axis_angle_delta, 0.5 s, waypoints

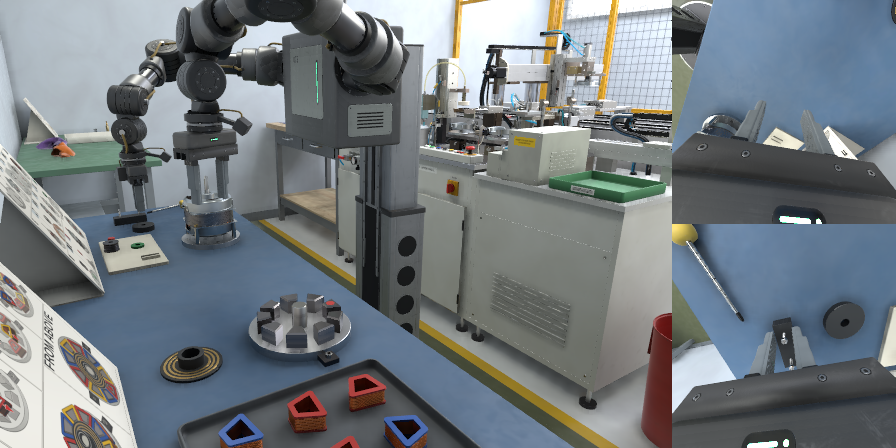R 549 -237 44, 0 0 -100, -9 100 0, 24. L 441 269 174, 1 0 -100, 89 46 1, 50. Base. Camera 595 1175 390, -40 -87 -30, -91 42 -1

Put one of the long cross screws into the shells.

right position: 0.0 0.0 0.0; rotation: -0.03 -1.00 0.04 0.3; gripper: 0.0
left position: 0.0 0.0 0.0
base: 0.0 0.0 0.0
